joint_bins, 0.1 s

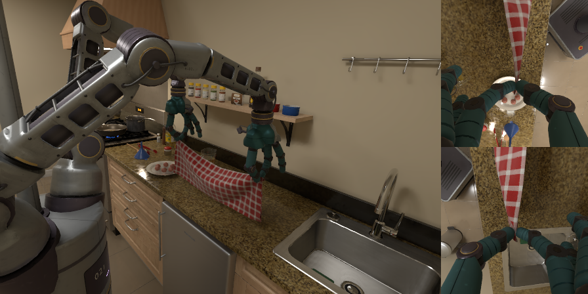R joints -37 54 -1 64 -15 68 -3, 725 265 272, 8 8 -99, 70 70 12, 0, tips 0 -14 233, 37 124 232, 0 14 236, -37 124 232. L joints 53 -6 2 109 -14 59 0, 320 671 303, 3 3 -100, -70 -71 -4, 0, tips 0 17 232, 37 -124 232, 0 -8 235, -37 -124 232. Torso joints 143. Camera 541 -620 669, 2 95 -31, 100 0 7

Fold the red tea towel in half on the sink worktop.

128 127 128 126 128 131 127 0 128 128 128 128 128 128 128 128 128 128 128 128 128 128 128 128 128 128 128 0 128 128 128 128 128 128 128 128 128 128 128 128 128
